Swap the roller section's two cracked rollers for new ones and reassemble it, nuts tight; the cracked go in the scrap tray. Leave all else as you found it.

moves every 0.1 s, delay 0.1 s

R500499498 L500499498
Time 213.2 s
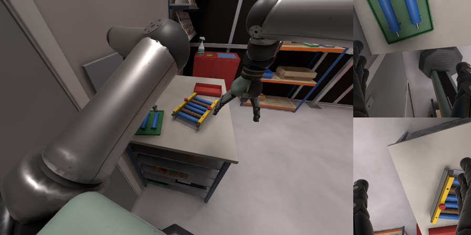C541 R556571340500600500408500540126t500425645i523574647m500574647r477574647e581498269 L453590378500600500592500460126t500576645i523426647m500426647r477426647e492511316 E524541

R500496498 L500496498
R500489498e498492502 L500489499e498492502
R500481498e499484502 L500481499e499483502
R500477498e498480502 L500476498e499479501
R501478498e497480502 L501477498e499480501
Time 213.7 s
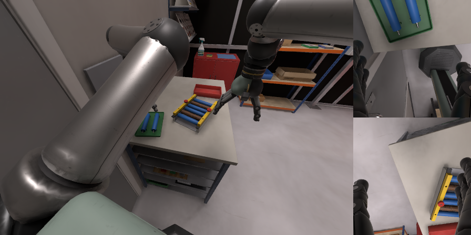C541 R555570340500600500408500540126t500425645i523574647m500574647r477574647e581499269 L453589378500600500592500460126t500576645i523426647m500426647r477426647e491512315 E524541

R501481499e499482502 L500481499e499482502
R500489499e501488503 L500489499e500488503
hold
hold
hold
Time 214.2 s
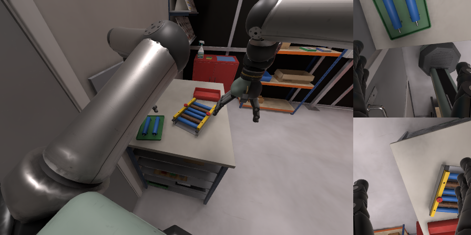C541 R556572340500600500408500540126t500425645i523574647m500574647r477574647e581498270 L453590378500600500592500460126t500576645i523426647m500426647r477426647e492511316 E524541

L500497498
hold
B500499501
B501496504
B502492508
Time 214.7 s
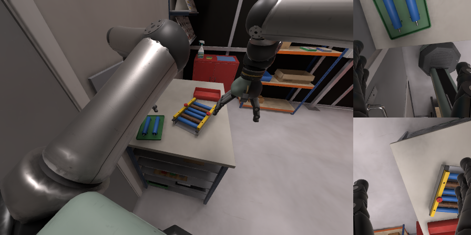C541 R556571340500600500408500540126t500425645i523574647m500574647r477574647e581498269 L453590378500600500592500460126t500576645i523426647m500426647r477426647e492511316 E524541

R502499498 B503488511
B504484515
B505479520
B507475524
B508471527
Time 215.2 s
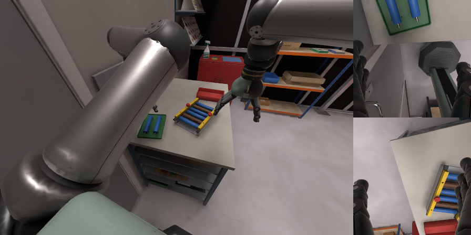C541 R556571340500600500408500540126t500425645i523574647m500574647r477574647e581498269 L453590378500600500592500460126t500576645i523426647m500426647r477426647e492511316 E524541

B509468531
B510464535
B511460539
B512457542
B513454545
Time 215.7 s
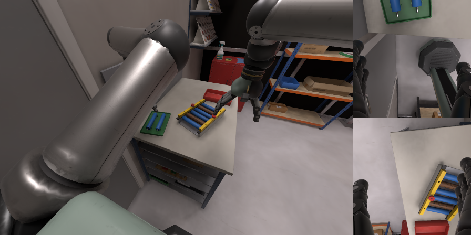C541 R556571340500600500408500540126t500425645i523574647m500574647r477574647e580498268 L453590378500600500592500460126t500576645i523426647m500426647r477426647e491511316 E524541

B514451547
B515447551
B516445554
B517442556
B517441558
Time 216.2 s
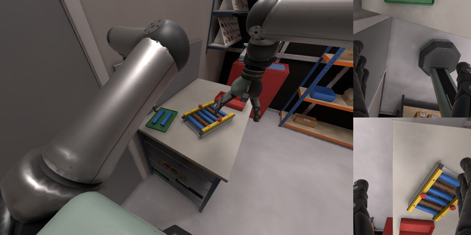C541 R556571340500600500408500540126t500425645i523574647m500574647r477574647e579498269 L453590378500600500592500460126t500576645i523426647m500426647r477426647e491511317 E524541

B518437561
B519437561
B520435564
B521432567
B521431567
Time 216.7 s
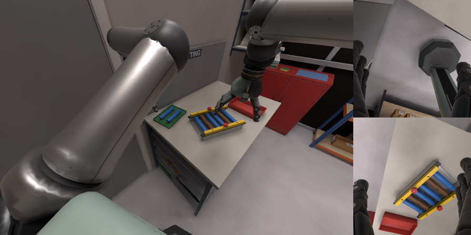C541 R556571340500600500408500540126t500425645i523574647m500574647r477574647e579498268 L453590378500600500592500460126t500576645i523426647m500426647r477426647e491511317 E524541

B521431567
B521429569
B521430569
B522430568
B522430568
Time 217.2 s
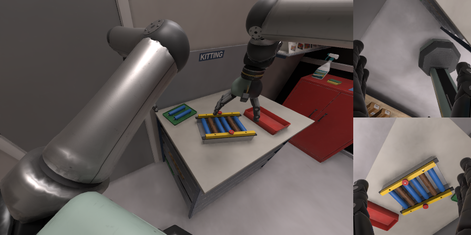C541 R556571340500600500408500540126t500425645i523574647m500574647r477574647e578498269 L453590378500600500592500460126t500576645i523426647m500426647r477426647e490511317 E524541

B522429569
B521430569
B521430568
B521432567
B521432566
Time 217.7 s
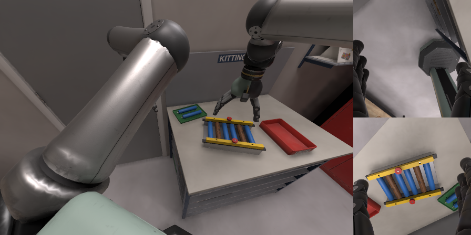C541 R556571340500600500408500540126t500425645i523574647m500574647r477574647e578498268 L453590378500600500592500460126t500576645i523426647m500426647r477426647e490511317 E524541

B520433565
B519435563
B519437562
B518439560
B517441557
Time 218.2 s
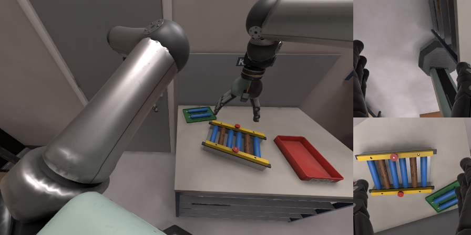C541 R556571340500600500408500540126t500425645i523574647m500574647r477574647e579498269 L453590378500600500592500460126t500576645i523426647m500426647r477426647e490511317 E524541

B517443555
B516445553
B514450549
B514452547
B513454545
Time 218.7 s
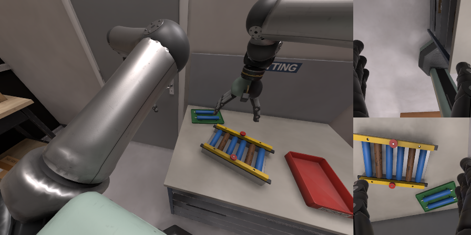C541 R556571340500600500408500540126t500425645i523574647m500574647r477574647e579498269 L453590378500600500592500460126t500576645i523426647m500426647r477426647e490511317 E524541

B512458541
B511461537
B510464534
B508469531
B507473527
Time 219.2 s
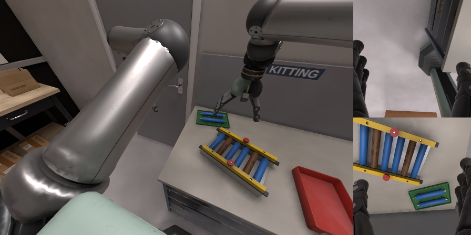C541 R556571340500600500408500540126t500425645i523574647m500574647r477574647e580498269 L453590378500600500592500460126t500576645i523426647m500426647r477426647e491511316 E524541

B506477522
B505480519
B504485515
B503488511
B502493507
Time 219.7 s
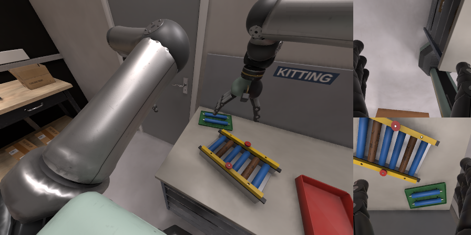C541 R556571340500600500408500540126t500425645i523574647m500574647r477574647e580498269 L453590378500600500592500460126t500576645i523426647m500426647r477426647e491511316 E524541

hold
hold
hold
E494501
E472505
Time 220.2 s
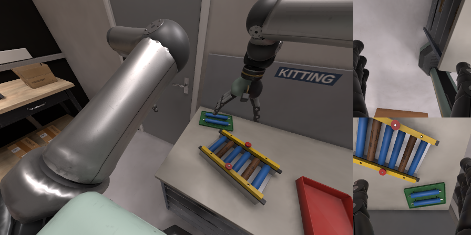C541 R556571340500600500408500540126t500425645i523574647m500574647r477574647e582498269 L453590378500600500592500460126t500576645i523426647m500426647r477426647e492511316 E524541

E440510
E407516
E384520
E376521
E383520
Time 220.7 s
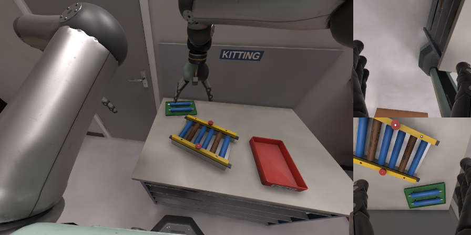C545 R515570353500600500400500507126t500425645i523574647m500574647r477574647e562497296 L405589355500600500600500493126t500576645i523426647m500426647r477426647e462510309 E504544

E407516
E441510
hold
hold
hold
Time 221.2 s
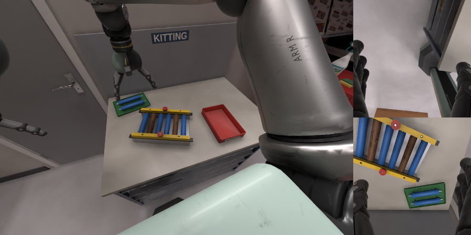C549 R456568349500600500408500461126t500425645i523574647m500574647r477574647e525495319 L358587300500600500592500539126t500576645i523426647m500426647r477426647e429508286 E477549

hold
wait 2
R504498503500505500500t500501500i500499500m500499500r500499500e498499498
R506500507500512500500t500505500i500495500m500495500r500495500e499497497
R510510513500523500500t500508500i500492500m500492500r500492500e503498499
R514521519500533500500t500510500i500490500m500490500r500490500e506501503
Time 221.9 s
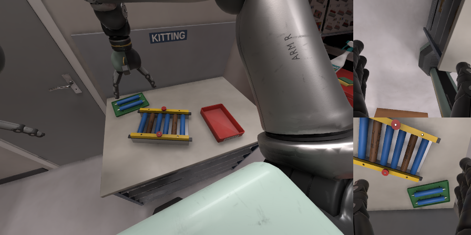C549 R456568350500600500405500468126t500426645i523572647m500572647r477572647e525494318 L357587299500600500592500540126t500576645i523426647m500426647r477426647e429508285 E477549

R516526522500537500500t500510500i500490500m500490500r500490500e507509510
R517527524500539500500t500508500i500489500m500489500r500489500e508517516
R517528524500539501500t500507499i500489499m500489499r500489499e508517516
R517528523501539500500t500506499i500489499m500489499r500489499e507518515
R517528523501539500500t500506500i500489500m500489500r500489500
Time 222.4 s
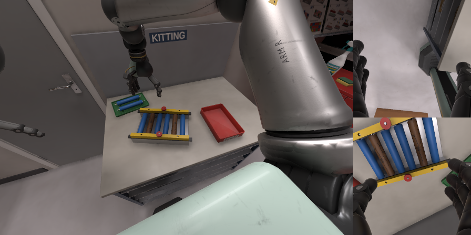C549 R464582362500600499407501536099t500439646i523556647m500556647r477556647e529499324 L357587299500600500592500540126t500576645i523426647m500426647r477426647e429508285 E477549

R516528523501539500500t500507499i500489500m500489500r500489500
R516527524500539500500t500508499i500489500m500489500r500489500
R516527524500540500500t500509500i500488500m500488500r500488500
R514527522501539500500t500510500i500488500m500488500r500488500e501525512
R513528519501537500500t500510500i500488500m500488500r500488500e500525511
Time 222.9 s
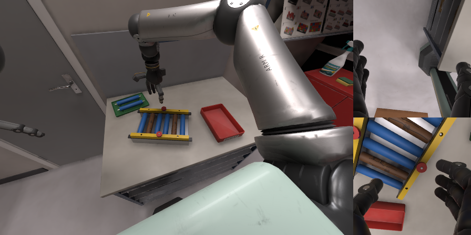C549 R472596375500600499450501587076t500447645i523541646m500541646r477541646e532512333 L357587299500600500592500540126t500576645i523426647m500426647r477426647e429508285 E477549

R510529515501529500500t500511500i500495500m500495500r500495500e499526510
R507529510500519500500t500510500i500495500m500495500r500495500e497522507
R505529506500509500500t500510500e497521506
R503528504t500511500e498523506
R502518501t500508499i500495499m500495499r500495499
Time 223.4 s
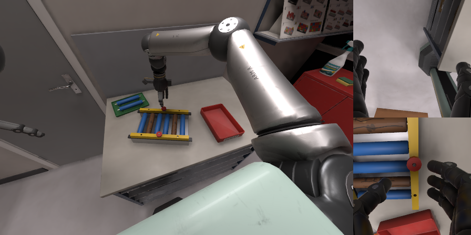C549 R477614384500600499502501600050t500462645i523529647m500529647r477529647e533524338 L357587299500600500592500540126t500576645i523426647m500426647r477426647e429508285 E477549

Rt500501500i500499500m500499500r500499500
Rt500501500
Rt500504499i500499500m500499500r500499500
R501499499t500515497i500494499m500494499r500494499
Rt500502500i500501500m500501500r500501500
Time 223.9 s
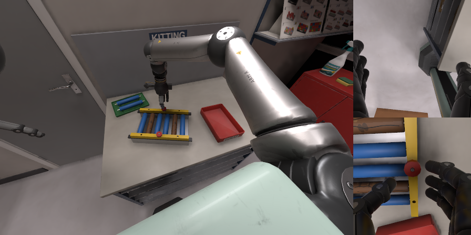C549 R477619385500600499502501600041t500468645i523527646m500527646r477527646e533528339 L357587299500600500592500540126t500576645i523426647m500426647r477426647e429508285 E477549

L500500499
L494500499500501502500
L484500500501502505500
L473501500501503508500e492515506
L462502500501505512500e489523509
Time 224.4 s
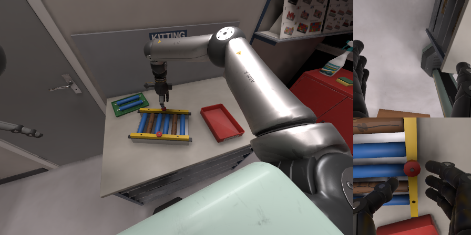C549 R477619385500600499502501600039t500471645i523527646m500527646r477527646e533528339 L354587300497600500592503538126t500576645i523426647m500426647r477426647e428509285 E477549

L452501501500507515500e488526509
L445498502498510518500e487527508
L440495503497513522500e486533509
L438492506495518524500e486539509
L439489512492522525500e487544508
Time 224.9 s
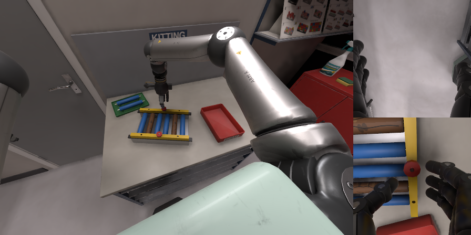C549 R477619385500600499502501600039t500471645i523527646m500527646r477527646e533528339 L326587301468595501592531523126t500576645i523426647m500426647r477426647e422523290 E477549

L443487519488526526500e487547506
L452488528485530525500e491549504
L462493536482533524500e491551502
L474500544479536522500e491553498
L487510549477537519500e494550496
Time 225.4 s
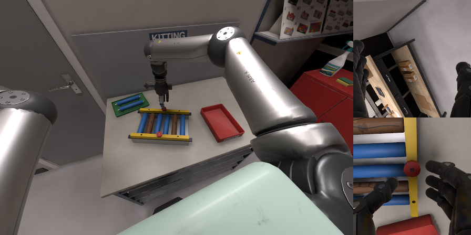C549 R477619385500600499502501600039t500471645i523527646m500527646r477527646e533528339 L298582311434575506571565474126t500576645i523426647m500426647r477426647e415548292 E477549

L498520551477537516500e497546494
L508530550476536513500e496543492
L516538545476533510500e496540490
L521543538478530507500e497536489
L522542530482526504500e498529490
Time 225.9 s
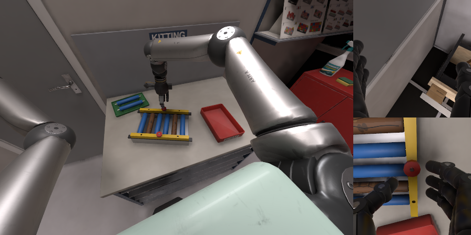C549 R477619385500600499502501600039t500471645i523527646m500527646r477527646e533528339 L295594341426561527507548412126t500576645i523426647m500426647r477426647e413571288 E477549

L521539521485522503500e498524491
L517531514488517502500e498516493
L512519507492510501500e498508495
L507509502497505500500
hold
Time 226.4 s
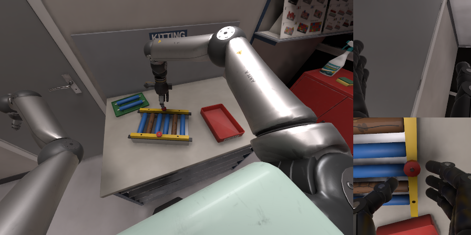C549 R477619385500600499502501600039t500471645i523527646m500527646r477527646e533528339 L305614353434566536472522407126t500576645i523426647m500426647r477426647e413583284 E477549

hold
hold
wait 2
L501498499
L502497498
hold
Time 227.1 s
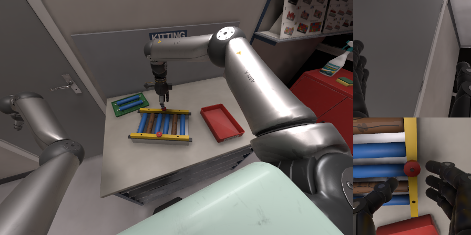C549 R477619385500600499502501600039t500471645i523527646m500527646r477527646e533528339 L305614353435567537471522407126t500576645i523426647m500426647r477426647e413584284 E477549

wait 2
L500498499
L497494499499502502500
L492485500497506507500
L486475501495510511500e488504493
L483465502493515515500e483507490
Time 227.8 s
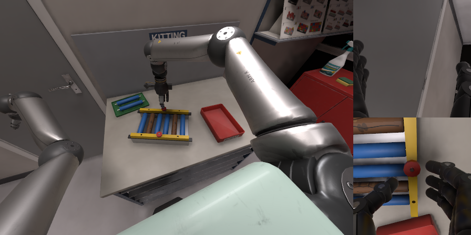C549 R477619385500600499502501600039t500471645i523527646m500527646r477527646e533528339 L303611353434564538466519408126t500576645i523426647m500426647r477426647e413584283 E477549

L484459505489520520500e482509487
L490456509484524524500e480510484
L499458512479528526500e478511481
L510466515474531528500e477513478
L521480516469532528500e477513476
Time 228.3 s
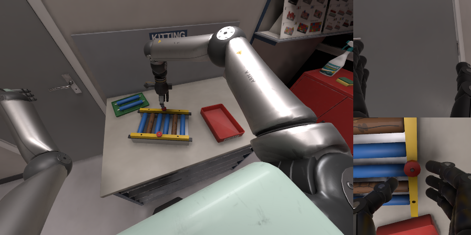C549 R477619385500600499502501600039t500471645i523527646m500527646r477527646e533528339 L297589358429549551433476430126t500576645i523426647m500426647r477426647e403590276 E477549

L530495514464532528500e477512475
L536511510461531527500e479511474
L538526504459530524500e481509475
L537536496459528522500e483508476
L532541489461525520500e485506478
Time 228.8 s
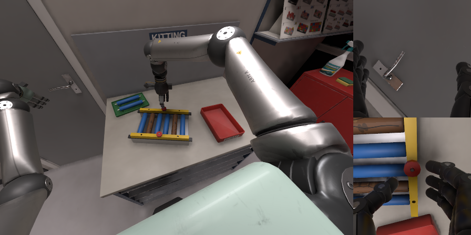C549 R477619385500600499502501600039t500471645i523527646m500527646r477527646e533528339 L313591365436554555442420511126t500576645i523426647m500426647r477426647e391597261 E477549

L526541485465521516500e488504481
L520536483471516513500
L515528485478512510500
L510519489485508506500
L505507494493503502500
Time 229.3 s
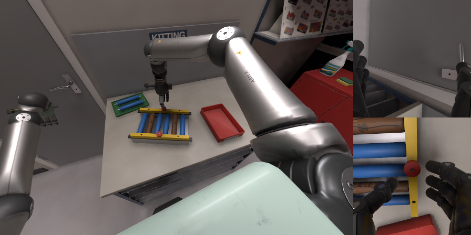C549 R477619385500600499502501600039t500471645i523527646m500527646r477527646e533528339 L326612357436565541480435573126t500576645i523426647m500426647r477426647e384600249 E477549

hold
hold
hold
L502498501500501500500
L506493507500504502500
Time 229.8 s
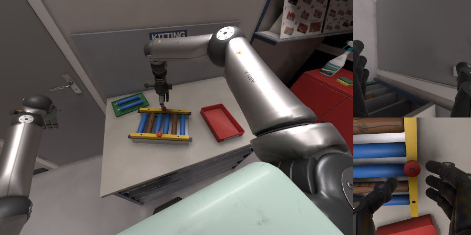C549 R477619385500600499502501600039t500471645i523527646m500527646r477527646e533528339 L327614356436566538484439578126t500576645i523426647m500426647r477426647e384600249 E477549

L514486519501509505500
L524477531501515508500
L535471542501521511500e496481516
L547466549500526513500e495475518
L558465551499531515500e496472520
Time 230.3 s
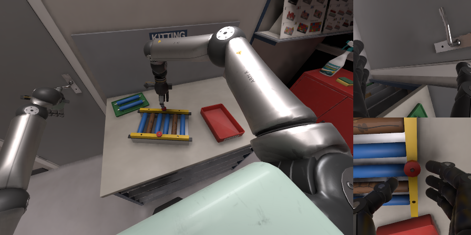C549 R477619385500600499502501600039t500471645i523527646m500527646r477527646e533528339 L339603373439557556514439578126t500576645i523426647m500426647r477426647e383596253 E477549

L569467549497535516500e496468521
L576474541495537517500e496465520
L578482531492538517500e497463519
L575493518488538517500e498461518
L566503504485536516500e498460515
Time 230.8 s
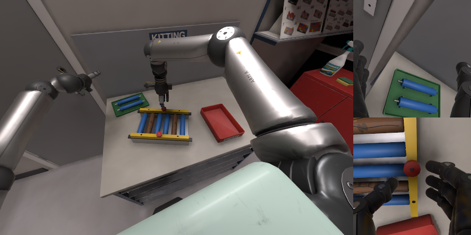C549 R477619385500600499502501600039t500471645i523527646m500527646r477527646e533528339 L378590396470550581576461552126t500576645i523426647m500426647r477426647e380578263 E477549

L552512491483531514500e500461513
L538517480480527513500e499460510
L523519473479523511500e500461508
L511517469480518509500e501467506
L503514468481513508500e502472506
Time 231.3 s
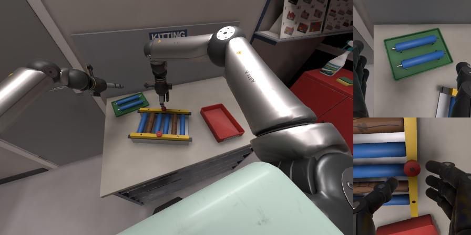C549 R477619385500600499502501600039t500471645i523527646m500527646r477527646e533528339 L400599388495572569599494513126t500576645i523426647m500426647r477426647e378557268 E477549

L497511471484508506500e504477505
L496506476488506504500e503481504
L496505483491503503500e504488503
L498500492e504496503
Le504499505
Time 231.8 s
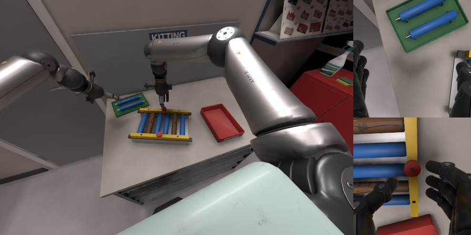C549 R477619385500600499502501600039t500471645i523527646m500527646r477527646e533528339 L399604376495585553600505502126t500576645i523426647m500426647r477426647e378546268 E477549

L501501498
hold
hold
hold
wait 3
L505491497499501500500t500496500i500504500m500504500r500504500e504489503
